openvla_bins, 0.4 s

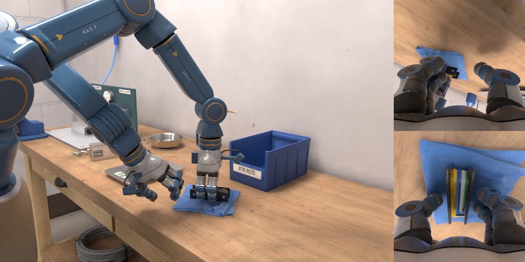R 35 157 884, 0 97 22, -23 22 -95, 52, tips 0 -39 115, 15 36 117, -15 36 117. L -85 149 800, 47 75 47, -86 27 44, 47, tips 0 36 116, 15 -33 117, -15 -34 117. Camera 385, 0 -97 -23

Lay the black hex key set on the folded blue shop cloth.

128 119 126 128 128 128 120 128 128 128 128 128 128 128 128 128 128 128 128 128 128 128 103 128 128 128 128 128 128 128 128 128
